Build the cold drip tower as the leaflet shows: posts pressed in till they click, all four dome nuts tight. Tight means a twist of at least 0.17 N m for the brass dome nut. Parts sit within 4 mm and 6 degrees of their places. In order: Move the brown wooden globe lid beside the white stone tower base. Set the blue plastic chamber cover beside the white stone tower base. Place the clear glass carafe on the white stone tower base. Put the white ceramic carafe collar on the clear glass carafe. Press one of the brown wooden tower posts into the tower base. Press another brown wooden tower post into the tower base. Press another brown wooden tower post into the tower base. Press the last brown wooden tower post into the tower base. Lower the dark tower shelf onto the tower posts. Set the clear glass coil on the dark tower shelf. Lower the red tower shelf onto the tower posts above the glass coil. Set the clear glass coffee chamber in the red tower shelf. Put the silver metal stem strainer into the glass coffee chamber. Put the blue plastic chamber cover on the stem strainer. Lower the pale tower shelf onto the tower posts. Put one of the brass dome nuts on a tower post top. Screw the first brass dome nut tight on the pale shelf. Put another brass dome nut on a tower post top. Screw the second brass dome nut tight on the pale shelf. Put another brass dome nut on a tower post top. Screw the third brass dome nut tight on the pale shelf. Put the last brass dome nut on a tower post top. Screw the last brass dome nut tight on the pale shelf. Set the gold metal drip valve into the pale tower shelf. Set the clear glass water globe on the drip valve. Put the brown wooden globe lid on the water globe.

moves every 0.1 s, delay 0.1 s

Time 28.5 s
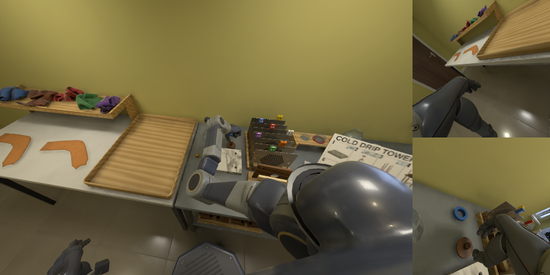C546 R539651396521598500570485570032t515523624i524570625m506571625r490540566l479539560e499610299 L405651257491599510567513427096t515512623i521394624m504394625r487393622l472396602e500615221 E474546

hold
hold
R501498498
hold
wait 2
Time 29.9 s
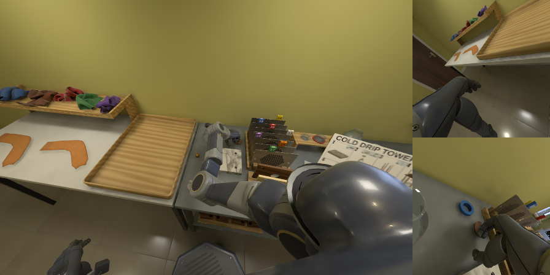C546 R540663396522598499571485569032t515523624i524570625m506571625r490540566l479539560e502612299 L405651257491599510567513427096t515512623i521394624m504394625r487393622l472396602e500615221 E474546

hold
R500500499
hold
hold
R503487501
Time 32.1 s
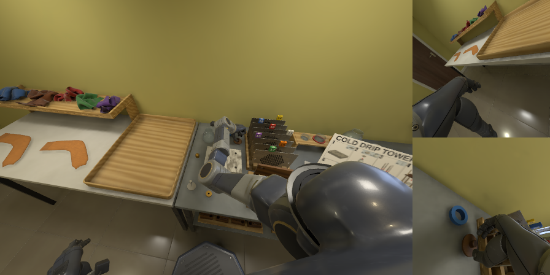C546 R552661405533594494558485580032t515523624i524570625m506571625r490540566l479539560e508609309 L405651257491599510567513427096t515512623i521394624m504394625r487393622l472396602e500615221 E474546

R499506499
R500504499
R500502499
hold
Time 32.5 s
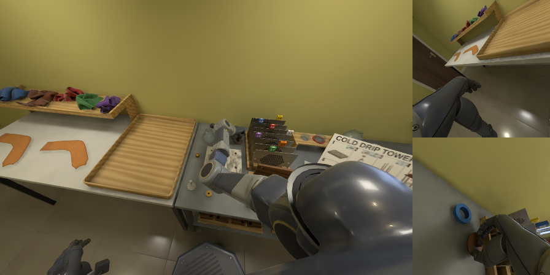C546 R552663405533594494558484580032t514524624i524570625m506571625r490540566l479539560e509609309 L405651257491599510567513427096t515512623i521394624m504394625r487393622l472396602e500615221 E474546

hold
Rt502503500i500496500m500496500
Rt501504500i500495500m500495500
Ri500495500m500495500
Rt501504500i500495500m500495500
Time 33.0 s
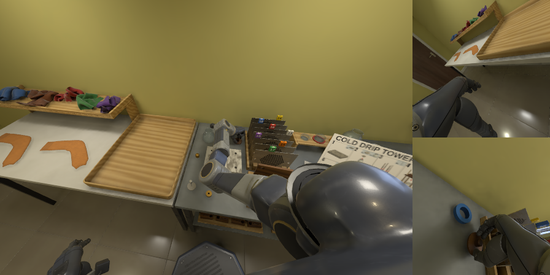C546 R551663405533594494558485580025t514526624i524566625m506567625r490540566l479539560e509609309 L405651257491599510567513427096t515512623i521394624m504394625r487393622l472396602e500615221 E474546

Rt501503501i500495500m500495500
Ri500494500m500499500
Rt501505500i500494500
R500500498t501507499
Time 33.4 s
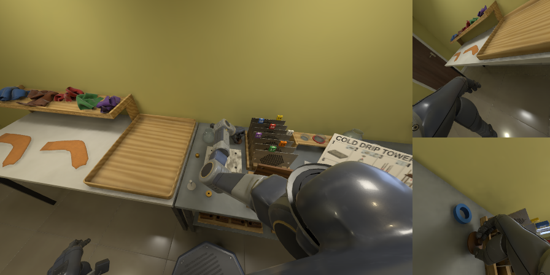C546 R551663405533594494558484580019t513529625i524561626m507564626r490540566l479539560e509609309 L405651257491599510567513427096t515512623i521394624m504394625r487393622l472396602e500615221 E474546

R496488499i500499499
R489473499t501505500
R470469499
R453474495t501503500
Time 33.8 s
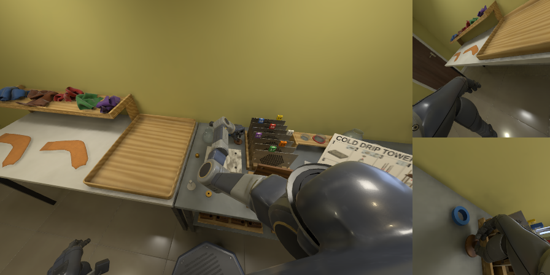C546 R547656405532594494559485580012t515536624i524559625m506564626r490540566l479539560e504607308 L405651257491599510567513427096t515512623i521394624m504394625r487393622l472396602e500615220 E474546

R448482480t500504500e476497480
R452490463t500504500e474506465
R457496451t500504500e479513455
R462498446t500504500e486516451
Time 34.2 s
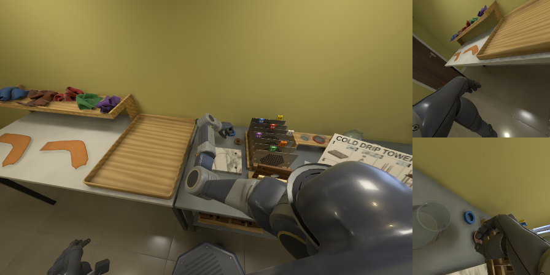C546 R526649394533594495558484580008t515540624i524560625m506564626r490540566l479539560e495609293 L405651257491599510567513427096t515512623i521394624m504394625r487393622l472396602e500615221 E474546

R466499444t501504499i499497500m500496499r500500499l500500499e492515451
R468500443t500502500i500497500r500501500l501500500e497514452
R469500442i500496500m500495500e502513452
R473500441i500495500m500496500e507513453
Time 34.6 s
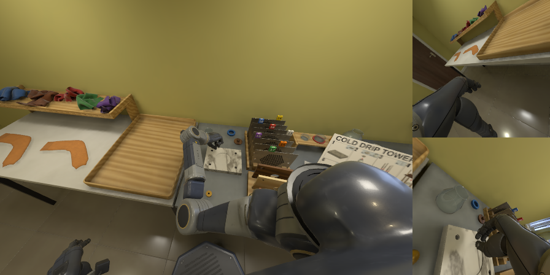C546 R510649370533594495558484580001t515543624i524557625m506561625r490540566l479539559e493617271 L405651257491599510567513427096t515512623i521394624m504394625r487393622l472396602e500615221 E474546

R484500439m500495500e515514454
R495501439i500495500m500495500e524516456
R509505448m500495500r500499500e533517464
R519510460m500495500e537517474
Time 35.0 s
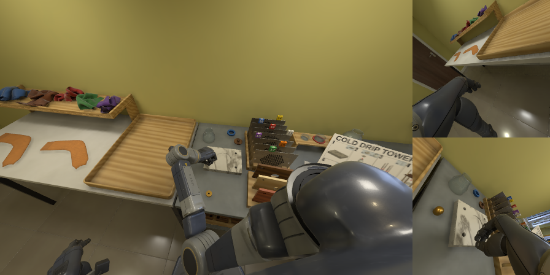C546 R504649344533594496558484580000t515543625i524553626m507555625r490541566l479539560e505624252 L405651257492599510567513427096t515512623i521394624m504394625r487393622l472396602e500615221 E474546

R516516477t500504498i499497499m500498499r500500499
R508520491t501511496i498495498m499497498r500500497l500500498
R503514498t502516494i498492497m499495497l500500497
R501504499r500500497
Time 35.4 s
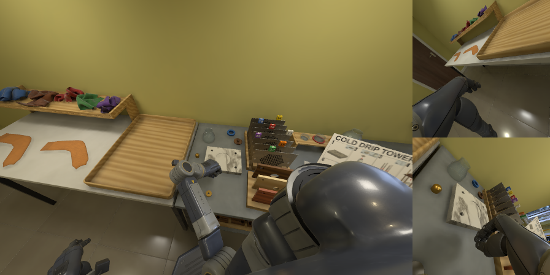C546 R509657335533594495558484580000t515544624i524551625m506553625r490540565l479539559e513628248 L405652257491599510567513427096t515512623i521394624m504394625r487393622l472396602e499615221 E474546

Rr500500497l501500497
Rm500495497r500500497
R501500499r500500497l501501498
R501503500r500500497l500500498
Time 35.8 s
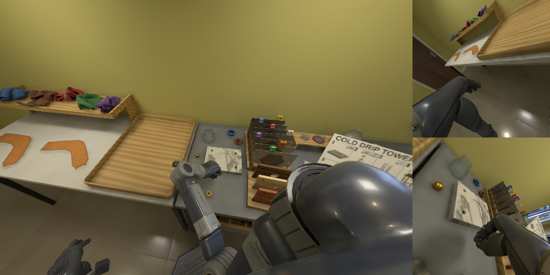C546 R509657335533594494558485580000t515545624i524551625m506552625r491540561l480539555e514628248 L405652257491599510567513427096t515512623i521394624m504394625r487393622l472396602e500615221 E474546

R501506500l500500498
R501508499r499501497l500500498
R500510499l500501498
R500509499
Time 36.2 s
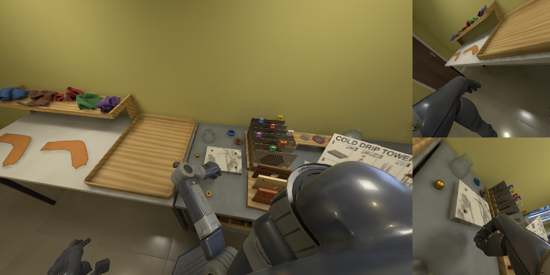C546 R510660335533594494558485580000t515545624i524551625m506552624r490540558l479540553e515629248 L405652257491599510567513427096t515512623i521394624m504394625r487393622l472396602e500615221 E474546

R501506499r500501499l500501499
R501504499r500502499l500501499
R500503500
hold
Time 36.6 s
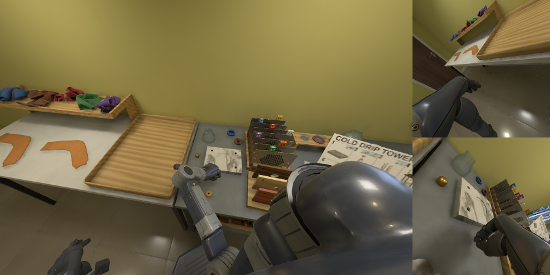C546 R510663335533594494558485580000t515545624i524551625m506552624r490542556l478541551e516629249 L405652257491599510567513427096t515512623i521394624m504394625r487393622l472396602e500615221 E474546

Rr500501499
hold
hold
R503485502t501510496i498496498m500497498r500500501l500500501
R507473508500499500500t501497499i500505500m500505500r500499504
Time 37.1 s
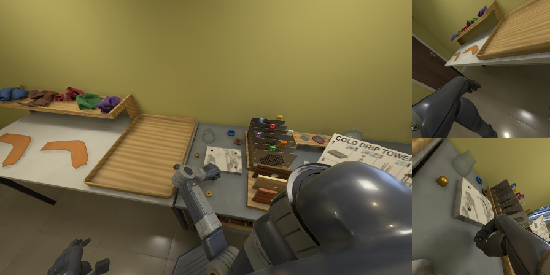C546 R510661336533594494558485580000t515545624i524551625m506553624r490543556l478541551e515629249 L405652257491599510567513427096t515512623i521394624m504394625r487393622l472396602e500615221 E474546

R516475524499495501500t500483501i501515501m500514501r500498508l501498505e487497510
R526483540498490503500t500478501i500517500m500515501r500498505l501498507e487498519
R532488549498487504500i499514500m500512501r500500502e487498527
R535491552498486504500r500500502l500500504e486495533
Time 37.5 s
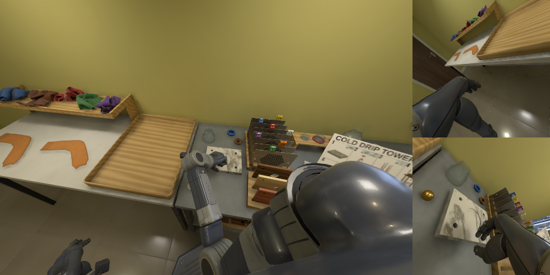C546 R520652352530595495548489587027t515526624i524568626m506568625r490541562l479539558e509627257 L405651257492599510567513427096t515512623i521394624m504394625r487393622l472396602e500615221 E474546

R535493553498486504500e485492540
R534493553499485504500e487489547
R534493553499485504500r500500502e491487553
R534493553499485503500e497483558
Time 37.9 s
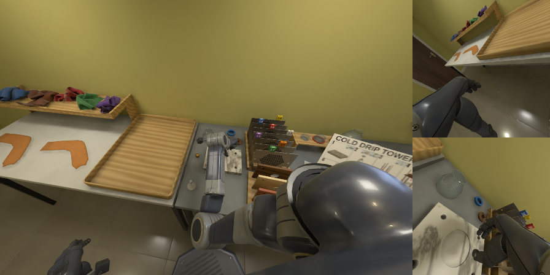C546 R534649375525597497529496596032t515523624i523570626m506570626r490541564l479539560e502622278 L405652257491599510567513427096t515512623i521394624m504394625r487393622l472396602e500615221 E474546

R534493553499486503500
R533493551499486504500r500499501
R530497545500488503500
R524503536500491502500
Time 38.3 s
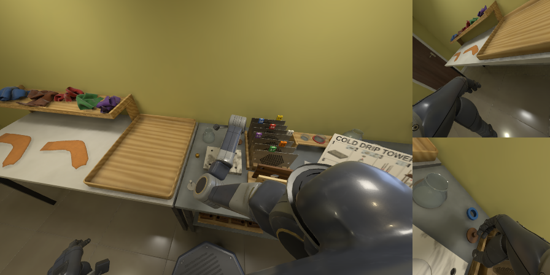C546 R548647397521598498509500600033t515523624i523570626m506570626r490540566l479539560e507613303 L405652257491599510567513427096t515512623i521394624m504394625r487393622l472396602e500615221 E474546

R514512521
R505518508
R499513502
hold
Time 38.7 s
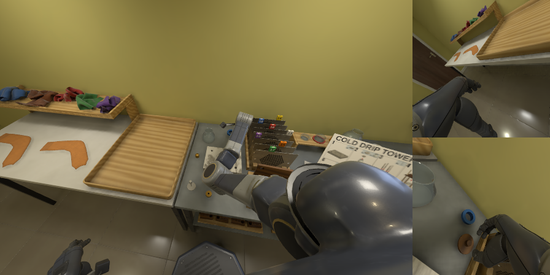C546 R552653404520598499505500600033t515523624i523570626m506570626r490540566l479539560e511611308 L405651257491599510567513427096t515512623i521394624m504394625r487393622l472396602e500615221 E474546

hold
hold
hold
R500504499500500501500
R500510500
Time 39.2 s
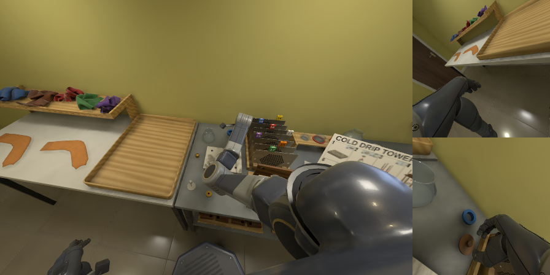C546 R552653404520598499505500600033t515523624i523570626m506570626r490540566l479539560e511612308 L405652257491599510567513427096t515512623i521394624m504394625r487393622l472396602e500615221 E474546

R501515500500499500500e501501500
R500518499
R499515499
R499511499
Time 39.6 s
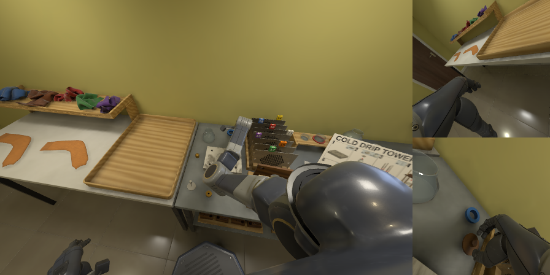C546 R552660404520598499505500600033t515523624i523570626m506570626r490540566l479539560e512613308 L405651257491599510567513427096t515512623i521394624m504394625r487393622l472396602e500615221 E474546

R500507499
R500505499
R500503499
R500501499
